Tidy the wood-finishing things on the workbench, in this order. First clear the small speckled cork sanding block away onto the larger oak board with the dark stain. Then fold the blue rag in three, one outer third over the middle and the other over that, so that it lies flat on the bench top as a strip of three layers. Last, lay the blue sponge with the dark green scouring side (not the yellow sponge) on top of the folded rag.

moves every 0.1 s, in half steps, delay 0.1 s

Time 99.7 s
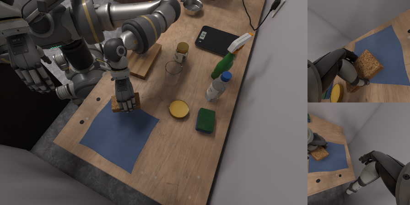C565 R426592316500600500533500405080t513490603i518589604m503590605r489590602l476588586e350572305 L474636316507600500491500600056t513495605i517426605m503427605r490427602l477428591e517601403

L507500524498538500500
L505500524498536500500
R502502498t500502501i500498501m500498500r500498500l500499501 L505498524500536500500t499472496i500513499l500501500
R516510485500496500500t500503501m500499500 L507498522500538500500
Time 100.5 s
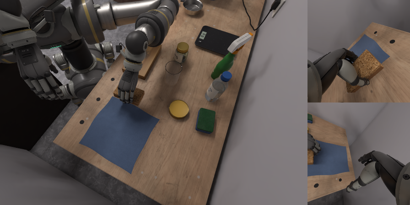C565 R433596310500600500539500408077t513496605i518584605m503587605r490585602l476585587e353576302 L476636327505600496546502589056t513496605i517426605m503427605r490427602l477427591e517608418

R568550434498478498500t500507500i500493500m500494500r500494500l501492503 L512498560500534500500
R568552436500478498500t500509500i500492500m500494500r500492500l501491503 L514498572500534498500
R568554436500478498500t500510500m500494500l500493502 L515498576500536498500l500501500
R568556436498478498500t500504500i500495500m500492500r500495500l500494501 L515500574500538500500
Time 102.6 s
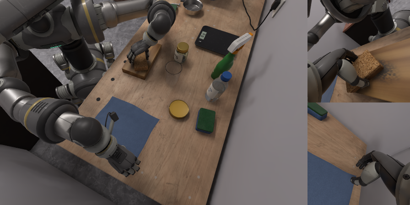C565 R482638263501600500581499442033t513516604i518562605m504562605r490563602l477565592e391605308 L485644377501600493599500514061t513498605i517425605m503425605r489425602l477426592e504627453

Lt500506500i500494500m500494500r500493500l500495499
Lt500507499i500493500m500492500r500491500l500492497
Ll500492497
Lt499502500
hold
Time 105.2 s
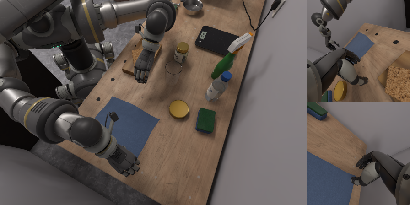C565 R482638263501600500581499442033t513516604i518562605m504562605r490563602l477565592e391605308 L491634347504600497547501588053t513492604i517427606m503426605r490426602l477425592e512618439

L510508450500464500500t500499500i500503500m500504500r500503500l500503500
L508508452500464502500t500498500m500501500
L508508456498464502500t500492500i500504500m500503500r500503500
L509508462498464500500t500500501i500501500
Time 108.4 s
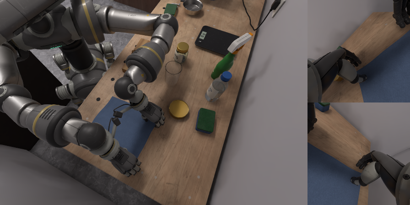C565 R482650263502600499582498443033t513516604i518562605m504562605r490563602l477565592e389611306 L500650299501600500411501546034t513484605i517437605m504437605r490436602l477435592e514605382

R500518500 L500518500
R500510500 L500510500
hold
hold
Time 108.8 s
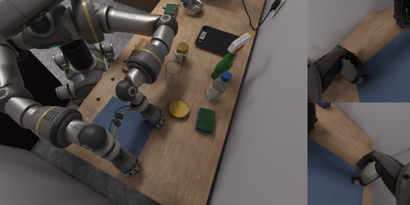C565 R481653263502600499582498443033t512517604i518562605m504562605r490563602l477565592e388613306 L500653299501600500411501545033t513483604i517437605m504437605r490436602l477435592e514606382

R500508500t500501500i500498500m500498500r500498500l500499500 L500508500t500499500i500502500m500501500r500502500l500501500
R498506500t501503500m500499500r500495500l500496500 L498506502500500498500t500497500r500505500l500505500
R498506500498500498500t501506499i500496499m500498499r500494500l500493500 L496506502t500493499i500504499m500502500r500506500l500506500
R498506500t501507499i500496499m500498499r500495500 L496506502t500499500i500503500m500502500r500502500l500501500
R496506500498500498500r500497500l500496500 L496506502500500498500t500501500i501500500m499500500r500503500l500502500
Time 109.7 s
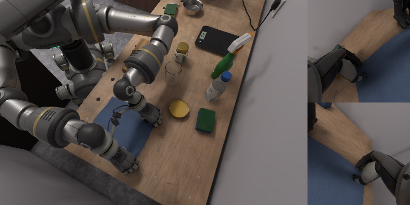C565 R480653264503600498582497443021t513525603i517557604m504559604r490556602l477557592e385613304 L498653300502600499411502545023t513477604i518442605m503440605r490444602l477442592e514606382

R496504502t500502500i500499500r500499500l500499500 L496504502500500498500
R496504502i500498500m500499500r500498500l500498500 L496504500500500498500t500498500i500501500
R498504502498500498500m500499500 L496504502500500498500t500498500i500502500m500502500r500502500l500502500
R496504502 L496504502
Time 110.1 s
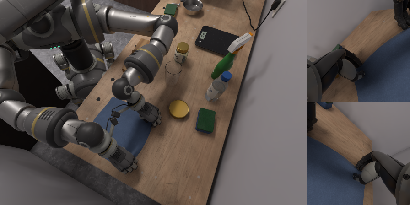C565 R479653265504600497582495443016t513528602i517556604m504558604r490554602l477556592e383613302 L498653300503600498411504545017t513473603i518444604m503442605r490446602l477444592e514606382

R496504502t501500500i500499500m500498500r500499500l500499500 L496504502500498496500t500499500i500502500m500502500l500502500
R496504502498500498500t500499501i500499500 L496504502t500499500i500503500m500502500r500502500l500502500
R496502504498500496500t500499501r500499500l500499500 L494504502500500496500
R496502504498500496500i500499500m500499500r500499500 L494504502500500496500l500502500
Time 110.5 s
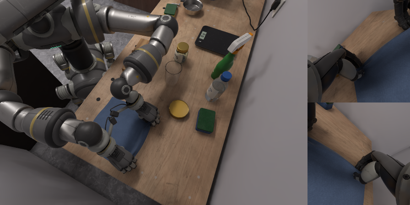C565 R478653265506600496582493443012t513530602i517554604m504556604r490552602l477554592e381613301 L497653301505600497411506545012t513470602i518447604m503444605r490448602l477446592e514606382

R496502504496500496500t500499501i500498500m500499500r500498500l500499500 L496502500500500496500t500500501i500502500m500502500r500502500
R498504502l500499500 L498502500500500496500
Rm500499500l500498500 Lt500500501i500502500l500502500
Rt500499501i500499500m500498500r500499500 L500504500502498500500t500499500i500502500m500502500r500502500
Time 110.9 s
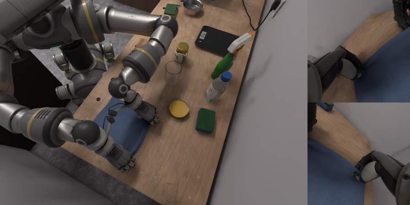C565 R478653266508600495582490444009t513532602i517552604m504555604r490551602l477553592e378613300 L496653301508600495412509546008t513468603i518449604m503446605r490450602l477448592e514606382

Ri500499500 Li500502500l500502500
Rr500499500l500499500 Lt500499500i500502500m500502500r500502500l499502500
Rt500499500i500498500m500499500r500499500l500499500 Lm500502500r500502500
Rm500499500r500498500 Lt500499500i500502500l500502500
R502502500t500502500i500497500m500498500l500499500 L502502498t500497499i500503499m500502499r500502500
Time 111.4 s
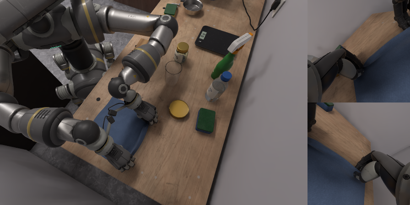C565 R478653266508600495582490444006t513533602i517550604m504553604r490549602l476551592e378613300 L496653301508600495411509546003t513466602i518452605m503449605r490453602l477451592e514606382

R502498500t500503500 L502498498t500496499m500502499
R502494500 L500496500i500503499l500501500
R500490500t500503499i500498499m500498500r500498500l501498500 L498490500
R498484500t500503499i500498499m500498500 L496484500t500498499m500501500r500501500l500501500e498500496
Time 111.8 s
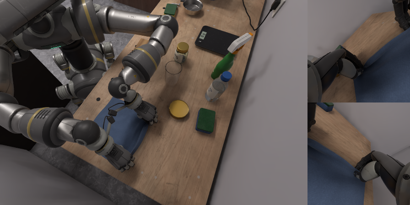C565 R478653266508600495582490444002t513535602i517548604m504551604r490548602l476550592e378613300 L496653301507600495411509546000t513463602i518454604m503451604r490454602l477452592e514605382

R494480502i500498499l500498500 L494480502t501498499l500501500
R494482504 L496484504m500501500
Rm500499500l500499500 L498492502t500507503i500497501m500498501r500502500l500501500
Lt499504503i500501501m500502501r500505500l500505500
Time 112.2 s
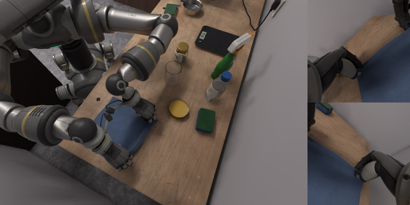C565 R477649266508600495582490444001t513535602i517548604m504549604r490546602l477548592e377611300 L495649302508600495411509546000t513463602i518454604m503452604r490455602l477453592e514605382

Rr500499500 Lt499502502m500503501r500502500l500503500
Ri500497500 Lt500497501i500503501
R498494502500502502500 L496494500502498502500t500496500i500504500m500505500
R492486504504502506500t500503499 L492486502504498506500t500499500i500502500m500501500
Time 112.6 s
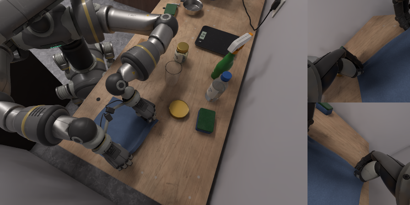C565 R477649266508600495582491444000t513535602i518548604m504549605r490545602l477547592e377611300 L495649302508600496411509545000t512466605i518455606m503454605r490458602l477457592e514605382

R494488504502500506500i500497499m500498499l500499500 L492488502504500506500t501494498i499504498m500502499
Rr500499500 Lt501489496i499506498m500503499
Rt500504499 Lt501491497
R500500500500500500500m500499500 L500500500500500500500t501496499i500503499m500501500
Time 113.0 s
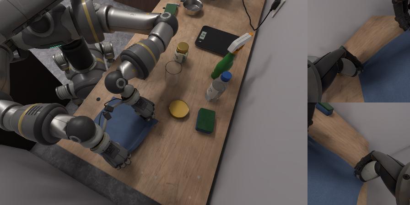C565 R476647267505600497582494444000t513535602i518547605m504548604r490545602l477547592e377609300 L494647302504600497411505546000t512463604i518456606m503457605r490458603l477457592e514604382

R500498500 Lt501497499
Rl500499500
hold
Ri500496499
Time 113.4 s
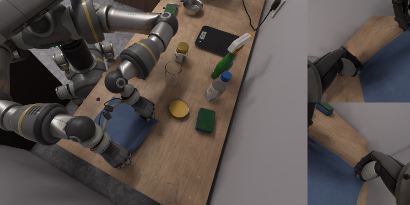C565 R476646267505600497582494444000t513536602i518548605m504548604r490544602l477546592e377609300 L494646302504600497411505546000t512464604i518456605m503457605r490458603l477457592e514604382

hold
hold
L510498494502500502500l500499500
Rt500504499 L518498489t501498499i500502499m500499500r500499500
L522496489502498502500t501504500i500497500m500496500r500495500l499494500
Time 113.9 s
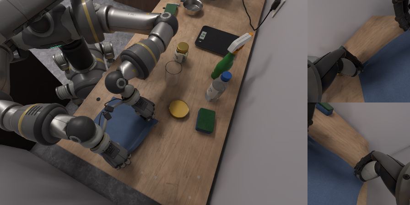C565 R475647267505600497582494444000t513535602i518547605m504548604r490544602l477545592e377609300 L494646302504600497411505546000t512464604i518456605m503457605r490458603l477456592e514603382

Rm500498500r500499500 L520496489504498504500t501503500i500499500m500498500r500497500l500497500
Rt500505499 L518496489t500506500i500496500m500496500r500494500l499494500
Rl500499500 L516496491502500502500t500508500i500493500m500493500r500493500l499493500
Ri499495498m500498499r500499500 L510498496t500510500i500490500m500490500r500491500l500493500
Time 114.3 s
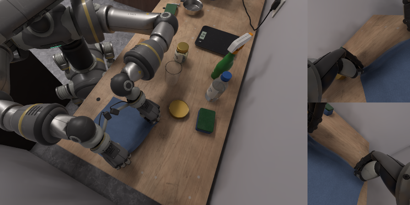C565 R476647267505600497582494444000t513536603i518547605m504547605r490544602l477545592e377609300 L499646300502600499411502546000t513467604i518454605m503454605r490454602l477452592e514603382

Rt501505498 L504498498t500511500i500489500m500489500r500491500l501492500
Rm500497499r500499500l500499500 L502500498t500511500i500489500m500489500r500490500l501490500
Lr500492500l500491500
hold
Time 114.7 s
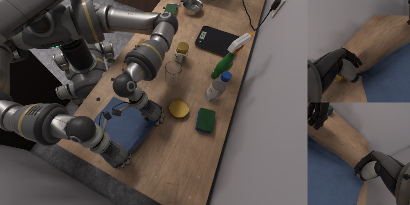C565 R476647267505600496582494444000t513536603i518547605m504547605r490543602l477544592e377609300 L500645299501600500411501546025t512479604i518442605m503441605r490442602l477442592e514603382

hold
Rt501506498 L494512496l500499500
L490526492
L490534492
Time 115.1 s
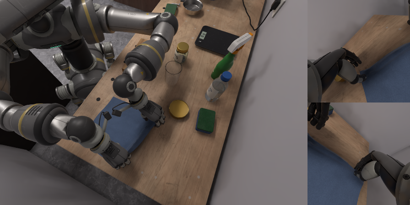C565 R476647267505600496582494444000t513536603i517547605m503547605r490542602l477544592e377609300 L500646299501600499411501545033t512483604i518438605m503437605r490437602l477436592e513603382

L494532496
L496526498
L500518500
L500510500
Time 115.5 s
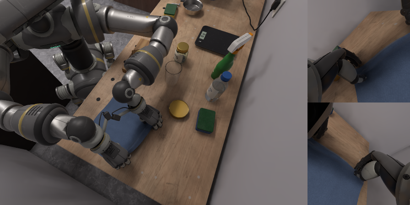C565 R476647267505600496582494444000t513536603i517547605m503547605r490542602l477544592e377609300 L498653297501600500411501546033t512484604i518438605m503437605r490437602l477436592e513605380

hold
Lt500501501
hold
Lt501500501i500502500m500501500r500501500
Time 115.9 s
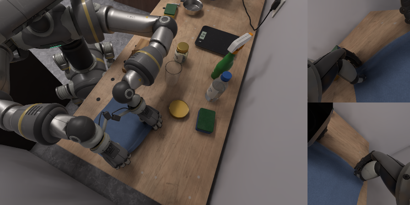C565 R475647267505600496582494444000t513536603i517547605m503547605r490542602l477544592e377609300 L498653297501600499411501546033t512483604i518438605m503437605r490437602l477436592e513605380

Lt501498500r500504500l500504500
L498508502t501494499i500503499r500506500l500506500
L496508502500500498500t501498500i500502500m500502500r500502500l500501500
L498506502m500500501r500502500l500502500
L498506502t501495500i500503500m500501500r500502500l500502500
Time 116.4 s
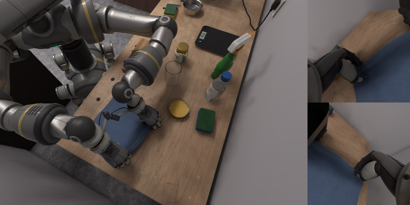C565 R475647267505600496582494444000t513536603i517547605m503547605r490542602l477544592e377609300 L497653298501600499411501546028t512481604i518441605m503438605r490442602l477440592e513605380

L498506502500500496500t501494499m500501499r500503500l500504500
L496506504t501494499i500504499m500502499r500503500l500503500
L496506502m500502500l500503500
L498506502
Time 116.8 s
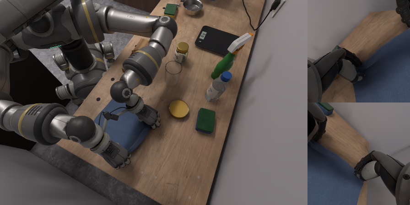C565 R476647267505600496582494444000t513536603i517547605m503547605r490542602l477544592e377609300 L496653298503600499411503546022t512476603i518444605m503440604r490444603l477442592e513605379

L498506502498498498500t501498500m500502500r500501500
L496506504t501498500i500501500r500502500l500501500
L496506502500500498500
L498504502i500502500m500501500l500501500
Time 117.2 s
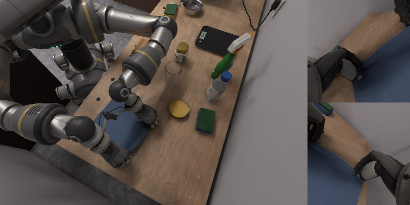C565 R476647267505600496582494444000t513536603i517547605m503547605r490542602l477544592e377609300 L496653299504600498411504545016t513472602i518445604m503442605r490446602l477444592e513605379

L496504502500500498500t501500500m500501500l500501500
L496504502498500496500r500501500l500502500
L496504502t500500501m500501500
L496504504498500496500i500501500m500501500r500501500e500508500
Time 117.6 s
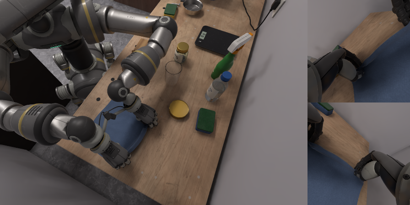C565 R476647267505600496582494444000t513536603i517547605m503547605r490542602l477544592e377609300 L495653299506600497411506545012t513470602i518447604m503443605r490447602l477446592e513605379

L496504504498500496500r500501500e500508498
L496504502i500502500m500502500r500501500l499501500e500504498
Lt500502501r500502500l499502500
Lt500502501m500502500
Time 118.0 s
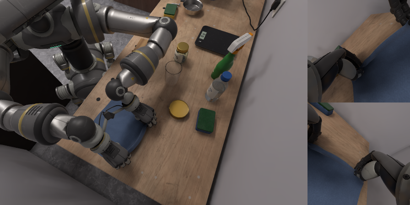C565 R476647267505600497582494444000t513536603i517547605m503547605r490542602l477544592e377609300 L494653299508600496411509545008t513467602i518448604m503444605r490449602l477447592e513606379

Lt501501501i500501500r500502500
Li500502500m500501500l500501500
Lt501500500m500502500
R500502500502492502500 L502500500t501498500i499503500r500501500l500501500
R500502500502484504500 L502496500m500502500l500501500
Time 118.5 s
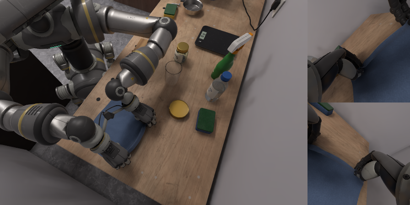C565 R476647267505600496582494444000t513536603i517547605m503547605r490542602l477544592e377609300 L494653299508600496411509545005t513466602i518450604m503446605r490451602l477449592e513606379

R502500500502480506500 L500490500502504502500t500498500i500503500m500502500r500502500l500502500
R500498500504482506500 L496480502504508506500t500497499i500503499m500502499l500502500
R496496502502490504500 L488468506504508508500i500503499m500502500r500502500l500502500
R490490504 L478462511504508510500t500497499i500503499m500502500l500502500
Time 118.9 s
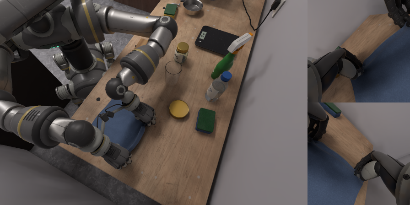C565 R476647267502600499589498455000t513536603i517547605m503547605r490542602l477544592e379610301 L494651300506600497412506548002t513465602i518452605m503449604r490453602l477451592e513605380

R472480513 L467462517504506506500
R455474522 L457468524r500501500
R445484526 L447484526t500497499i500504499
R443500528 L447502526e496500486
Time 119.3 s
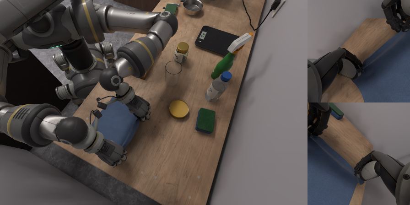C565 R470643270501600499590498456000t513536603i517547605m503547605r490542602l477544592e372608298 L487643303501600499414501552001t513465602i518452605m503451604r490454603l477453592e513601381

R449522526 L453522524t500496499m500501500r500501500
R457538522 L459534519l500501500
R471542515 L473536515
R482534509t501505498 L484532509
